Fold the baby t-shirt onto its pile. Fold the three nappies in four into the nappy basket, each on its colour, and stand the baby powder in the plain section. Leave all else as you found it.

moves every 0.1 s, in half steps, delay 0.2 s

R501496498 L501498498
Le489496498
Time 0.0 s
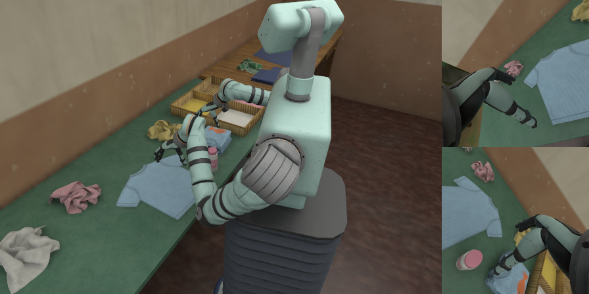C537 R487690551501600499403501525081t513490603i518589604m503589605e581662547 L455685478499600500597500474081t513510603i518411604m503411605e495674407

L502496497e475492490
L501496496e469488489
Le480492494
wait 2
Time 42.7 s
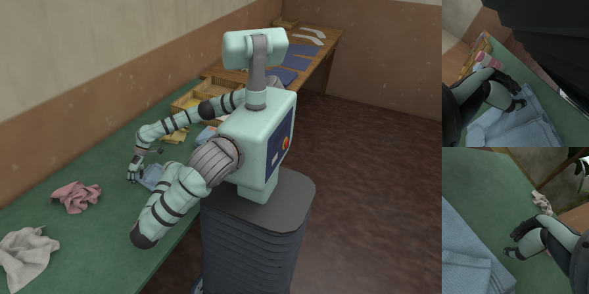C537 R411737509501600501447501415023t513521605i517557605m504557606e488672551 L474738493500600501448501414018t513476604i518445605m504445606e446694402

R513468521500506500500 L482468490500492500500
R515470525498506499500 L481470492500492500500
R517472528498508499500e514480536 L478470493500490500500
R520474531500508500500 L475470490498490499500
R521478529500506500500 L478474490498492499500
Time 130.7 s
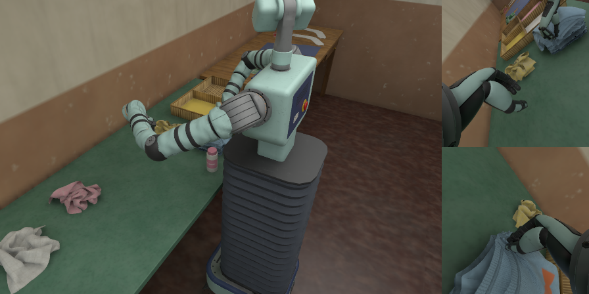C537 R479733584500600500406500533000t513531606i518542606m503543606e537645625 L421705550500600500485500401024t512479605i518442605m504442605e450659463

R503498499t501517495i499492497m501495497
Rt501516495
R503500499
Rm500495498
R501498498
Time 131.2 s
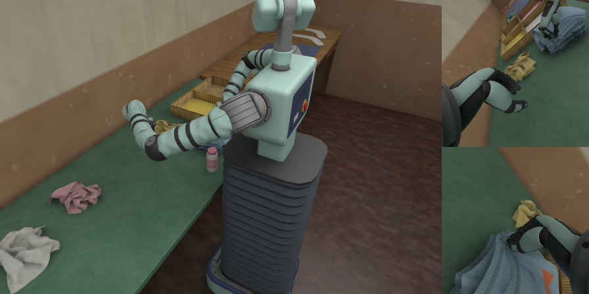C537 R479733584500600499406500533000t513532606i519540605m504541605e537645625 L421705550500600500485500401024t512479605i518442605m504442605e450659463

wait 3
R501494498t502518494i498491496m501495497
R502492501t503526489i497486493m501492496
R501488503t504533483i495482490m502489494
R499482502
R500480500i497484491
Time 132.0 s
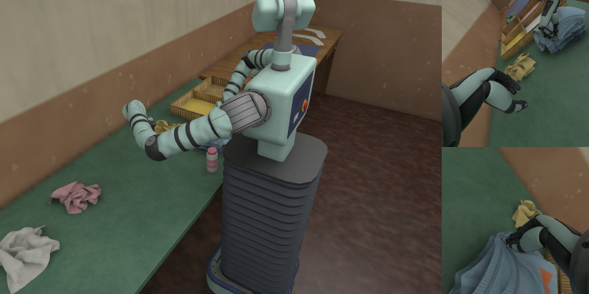C537 R479732584500600499406500533000t512538604i518536603m502540605e537644625 L421705550500600500485500401024t512479605i518442605m504442605e450659463

R502480501t505525486
R502484501
R500488500
hold
hold
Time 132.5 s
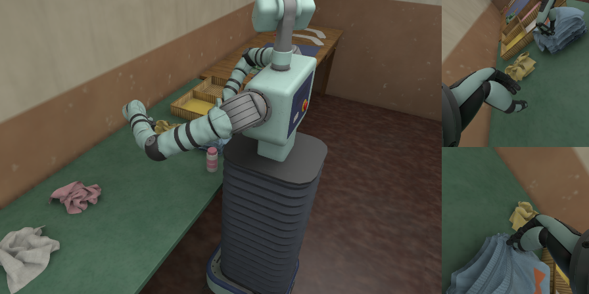C537 R479728585500600499406500533000t511541603i518536603m502539605e538641626 L421705550500600500485500401024t512479605i518442605m504442605e450659463

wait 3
R503490499
R506482499
R507476500498502499500
R509472501
R511470502501500498500e502474508
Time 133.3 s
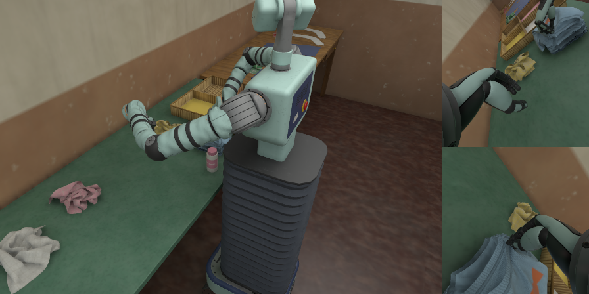C537 R479726585500600499406500533000t511541603i518536603m502539605e538640627 L421705550500600500485500401024t512479605i518442605m504442605e450659463

R512468503501498498500e504472508
R513468506500496500500e512474511
R513470509500492500500e515472513
R512474511500490500500e515472513
R511474512500492500500
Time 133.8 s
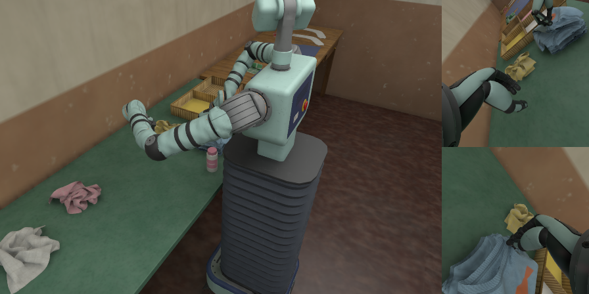C537 R482719586501600499405501533000t511541603i518536603m502539605e541634630 L421705550500600500485500401024t512479605i518442605m504442605e450658463

R509478511500494500500
R508482506500496500500
R506490502
hold
hold
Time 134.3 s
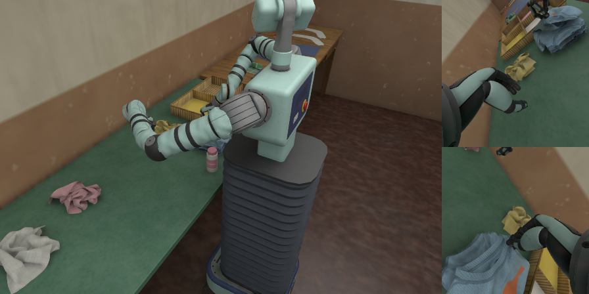C537 R484713589501600499403501526000t511541603i518536603m502539605e545627632 L421705550500600500485500401024t512479605i518442605m504442605e450659463

hold
R501496498 Lt513495500i500491501m500496501
Lt533480493i502470498m500478503
Lt543463481i503453488m500452497
Lt533451467i504448477m500441485
Lt505448461i503468482m500452479
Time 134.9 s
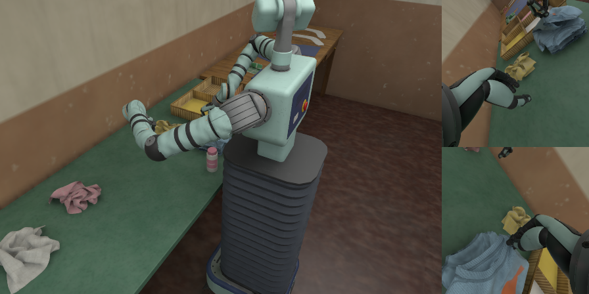C537 R485713590501600499403501526000t511541603i518536603m502539605e545627633 L421705550500600500485500401030t533470603i518425606m503430608e450659463

Lt490462471i502485488m500475484
Lt489480484i501494494
Lt494495496i501495494m500495495
Lt497499501i500496496m500496496
R501496498 Lt498500501
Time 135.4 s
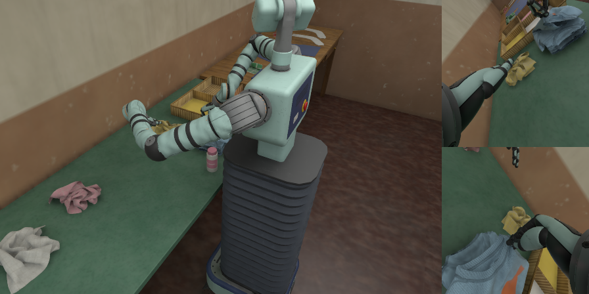C537 R485713590501600499403501526000t511541603i518536603m502539605e545627633 L421705550500600500485500401022t549413562i522383585m503375589e450659463

Re497500501 L501496498e497504501
R501496498e499502502 L501494498e494508498
R501496498e499506504 Le492514497
Re501508506 Le489516498
Re501510506 Le488518497
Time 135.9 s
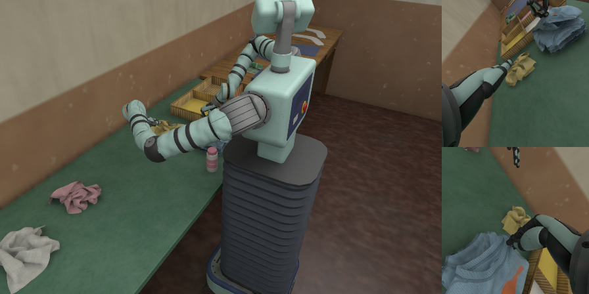C537 R485713590501600499403501526000t511541603i518536603m502539605e545627633 L421705550500600500485500401025t546413562i522380582m503371586e449660462

Re503510507 Le485520494
R501494498e503510507 Le483522496
Re503512507 Le483524496
Re503512507 Le482522498
Re503514507 Le482522498
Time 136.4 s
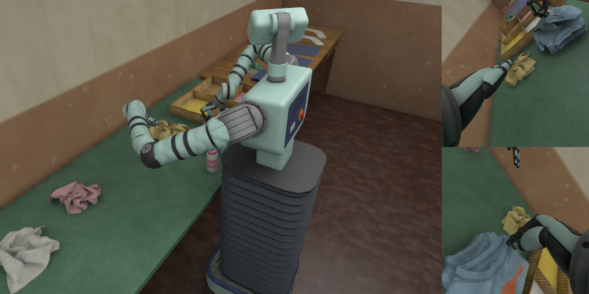C537 R485712590501600499403501526000t511541603i518536603m502539605e546630635 L421705550500600500485500401025t547413562i522380582m503371586e445665461

Re503514507 Le482522498
Re501514506 Le481524499
Re501514506 Le483522500
R501498498e502512504 Le484520501
Re501510503 L502498497e487516501
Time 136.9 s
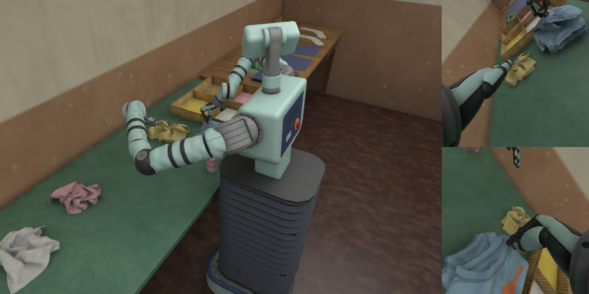C537 R485712590501600499403501526000t511541603i518536603m502539605e547634636 L421705550500600501485500401025t547413562i522380582m503371586e441672459

Re501510503 Le489514502
R502498497
Re499508502 L501498498e495508504
hold
hold
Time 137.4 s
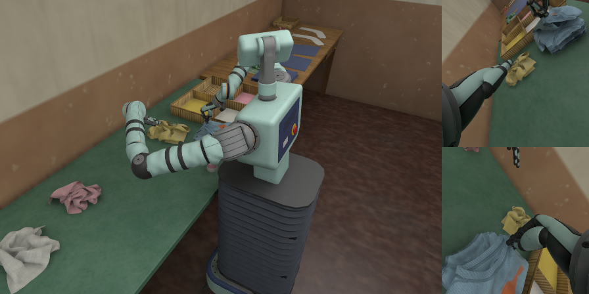C537 R484712590501600499403501526000t511541603i518536603m502539605e548637637 L421705550500600501485500401025t547413562i522380582m503371586e437676458

hold
hold
hold
hold
L507504507501504498500
L514510515504508498500
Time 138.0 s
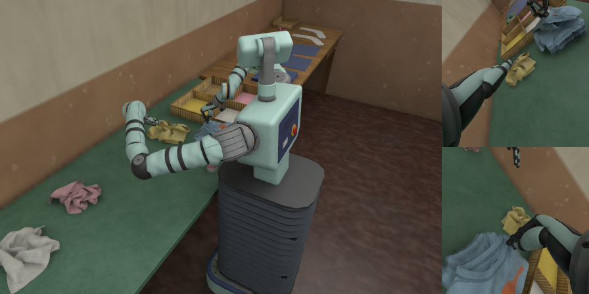C537 R485712590501600499403501526000t511542603i518536603m502539605e548637638 L421705550500600500485500401025t547413562i522380582m503371586e437676459

L520516521506510499500
L524520526506512499500
L526522530507514497500
L526524530507516497500
L525526527507516497500
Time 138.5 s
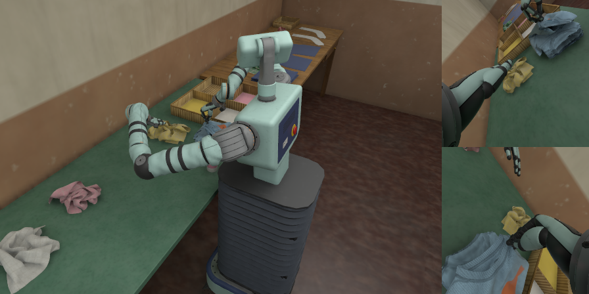C537 R485713590501600499403501526000t511542603i518536603m502539605e548637638 L426710556502600504477504403025t547413562i522380582m503371586e438679462

L525526524507514497500
L525524524507514497500
R501498498 L524524526507514497500
L522524525507514497500
L522526525507514497500
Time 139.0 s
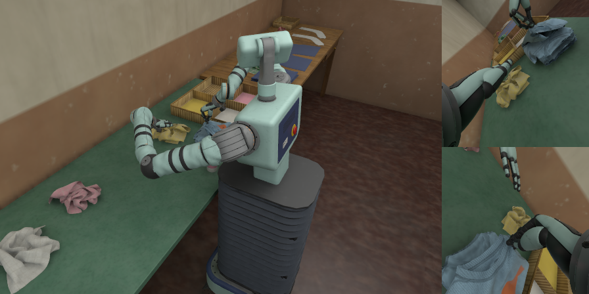C537 R485713590501600499403501526000t511542603i518536603m502539605e548637638 L433717564506599510463511408025t547413562i522380582m503371586e441685470

L520526524507514497500
L520528524507514497500
L520528521507514497500
L520528521507514497500
L520528521508516498500
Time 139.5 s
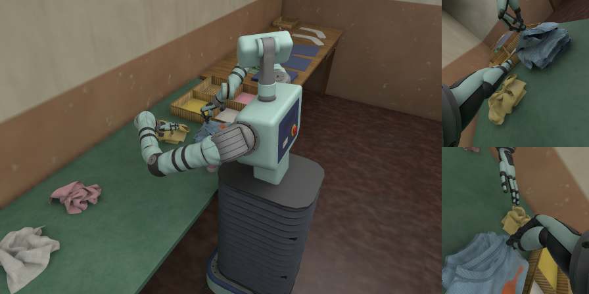C537 R485713590501600499403501526000t511542603i518536603m502539605e548637638 L438725571510598514451518415025t547413562i522380582m503371586e446690478

L520530521508516498500
L517530521506512499500
L516528523504510498500
L516530523503506499500
L516534523502502501500
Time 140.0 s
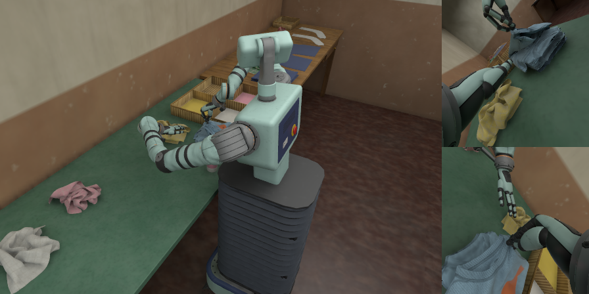C537 R485713590501600499403501526000t511542603i518536603m502539605e548637638 L443734578515597519441524423025t547413562i522380582m503371586e451693487

L514534522
L513534521
L514534519
L515536517
L515536513
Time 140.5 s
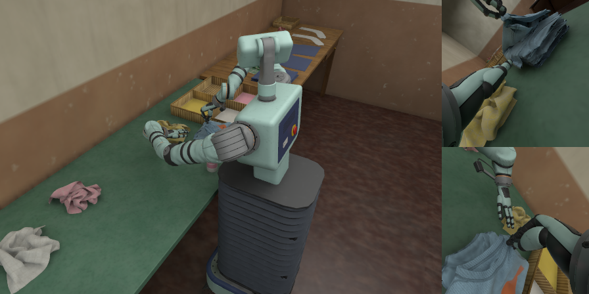C537 R485713590501600499403501526000t511542603i518536603m502539605e548637638 L447744585516597519439525425025t547413562i522380582m503371586e457693497

L515536510
L519534504
L524526497
L531514490e495532468
L535498485
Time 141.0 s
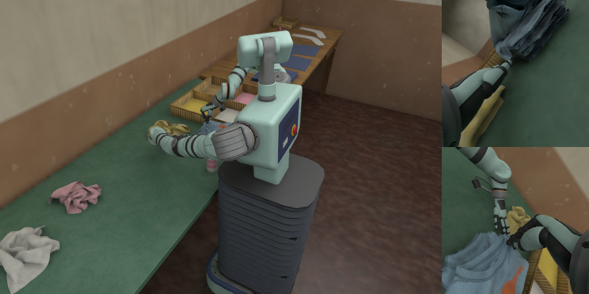C537 R485713590501600499403501526000t511542603i518536603m502539605e548637638 L451755588516597519439525425025t547413562i522380582m503371586e464690508

L530478484
L518462488t501500500
L510460492
L506468495t500499500
L505480496
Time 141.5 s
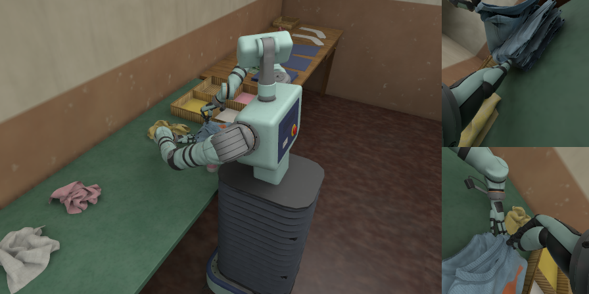C537 R484713590501600499403501526000t511542603i518536603m502539605e548637638 L457752586515597519439524424025t547413563i522380582m503371586e461698496

Lt501500500
Lt497499500
Lt496499500
Lt499500500
L499496497
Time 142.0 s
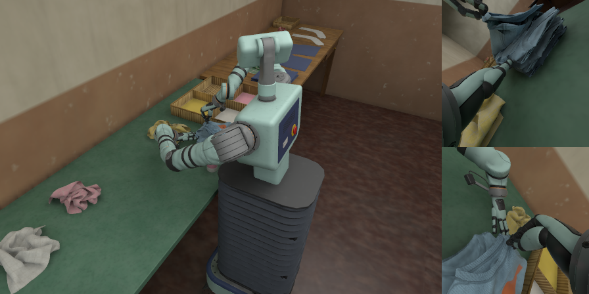C537 R485713590501600499403501526000t511542603i518536603m502539605e548637638 L458749586515597519439525425024t546412562i522380582m503371586e459698494

L499492497
L502482497
L506474495t501500500
L510472492
L516478491
L521486490
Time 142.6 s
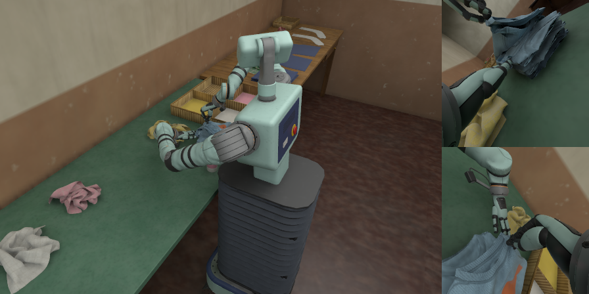C537 R485713590501600499403501526000t511542603i518536603m502539605e548637638 L458746586515597519439525425024t546413562i522380582m503371586e458698493

L525490488
L529492486
L531496487
L531498487
L531498487
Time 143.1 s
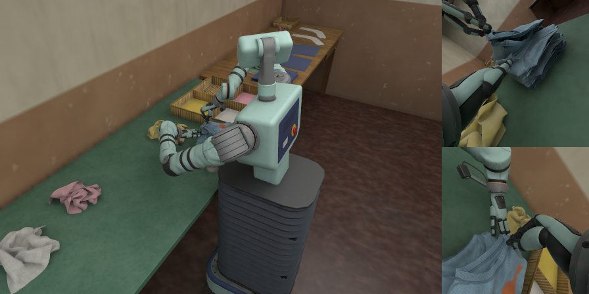C537 R485713590501600499403501526000t511542603i518536603m502539605e548637638 L464743583515597519439525425024t547413562i522380582m503371586e457700488

L531500487
L531500487
L533498484
L527496482
L517494482
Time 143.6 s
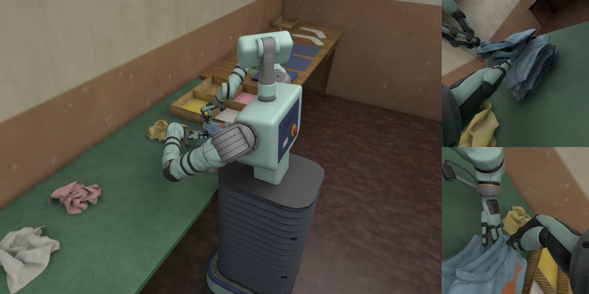C537 R485713590501600499403501526000t511542603i518536603m502539605e548637638 L472743581515597519439525424024t547413562i522380582m503371586e457703484

L505494479
L494492474
L490488469
L488486468
L488486472
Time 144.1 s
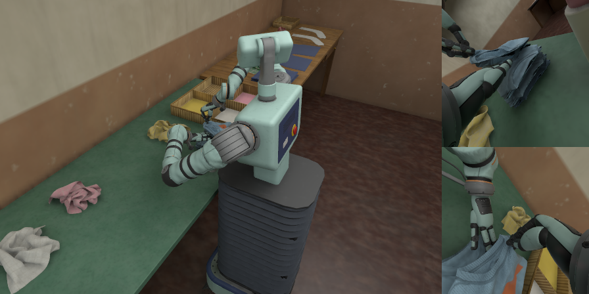C537 R485713590501600499403501526000t511542603i518536603m502539605e548637638 L475742576515597519439525424024t547413562i522380582m503371586e457704478

L484486477
L480486479
L477486484
L475484488
L475482488
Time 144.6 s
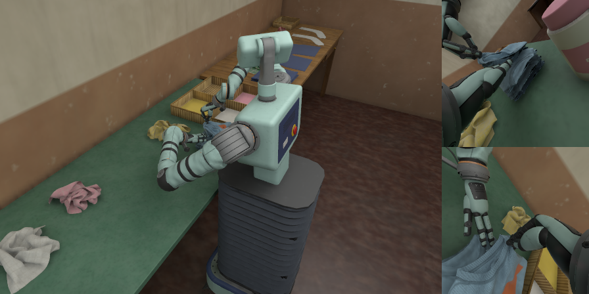C537 R485713590501600499403501526000t511542603i518536603m502539605e548637638 L471739569515597519439525425024t547413562i522380582m503371586e454703472

L473482489
L471482492
L471482492
L473482494
L476482493
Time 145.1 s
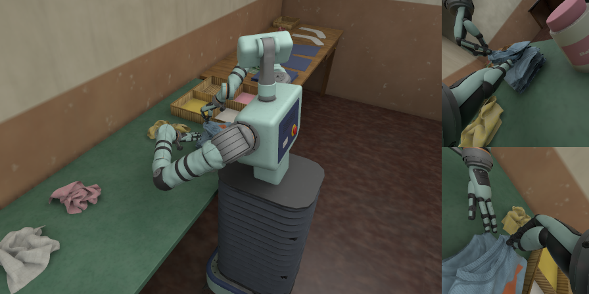C537 R485713590501600499403501526000t511542603i518536603m502539605e548637638 L464735566516597519439525425024t547413562i522380582m503371586e451700470

L477482494
L477482494
L476480493
L475480495
L475478497
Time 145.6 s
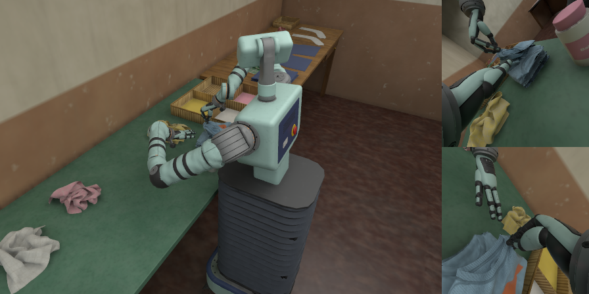C537 R485713590501600499403501526000t511542603i518536603m502539605e548637638 L456731565516597519439525425024t547413562i522380582m503371586e448696469

L475478497
L478480497
L477480499
L477478499
L481480499
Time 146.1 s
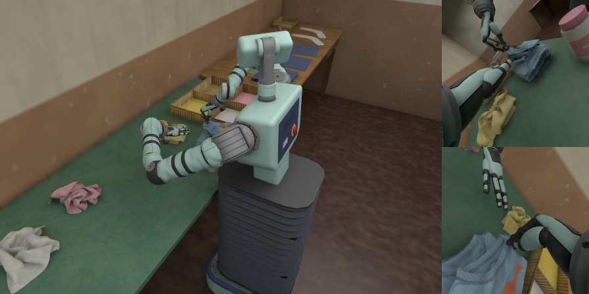C537 R484713590501600499403501526000t511542603i518536603m502539605e548637638 L449726564516597519439525425024t547413562i522380582m503371586e445693470

L486484500
L490490500
hold
L501496498
hold
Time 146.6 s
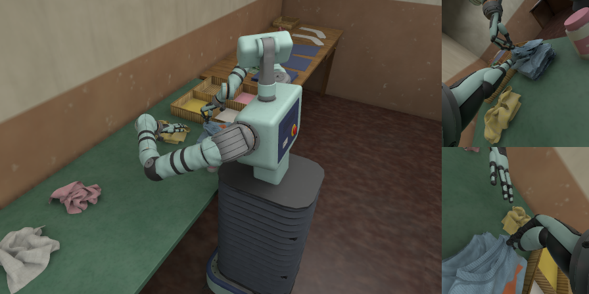C537 R484713590501600499403501526000t511542603i518536603m502539605e548637638 L444722565516597519439525425024t547413562i522380582m503371586e444689471

hold
hold
hold
L501498496
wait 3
R495500497
R488504497500502500500
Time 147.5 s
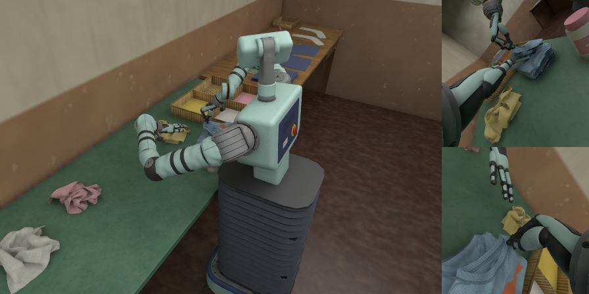C537 R485713590501600499403501526000t511542603i518536603m502539605e548637638 L444722564516597519439525425024t547413562i522380582m503371586e444689471

R482508498502504501500
R478512497502504501500
R477514494500504500500
R480514494500504500500
R483516493502504501500
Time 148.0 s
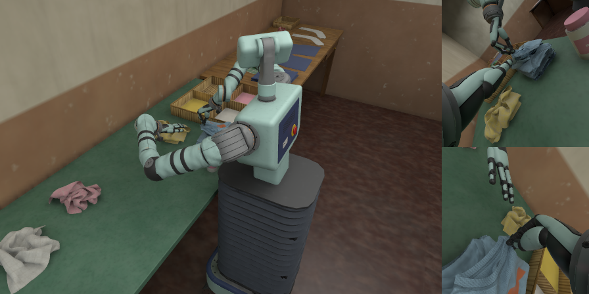C537 R480716589501600499404501528000t511542603i518536603m502539605e544639637 L444722564516597519439525425024t547413562i522380582m503371586e444689471

R484518491502504501500
R485518490500504500500
R483518489
R486520488
R489522488502502501500
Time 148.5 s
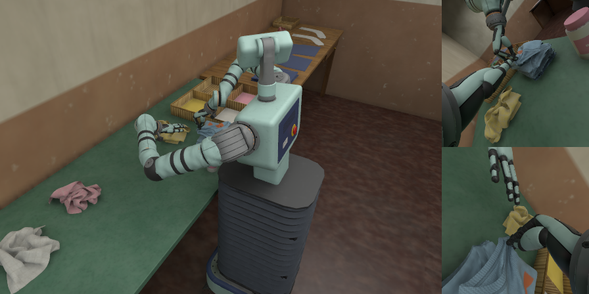C537 R475721587501600499405501532000t511542603i518536603m502539605e537644635 L444722564516597519439525425024t547413562i522380582m503371586e444689471

R492522490
R496524492
R499526494e487518494
R500524493
R502520494
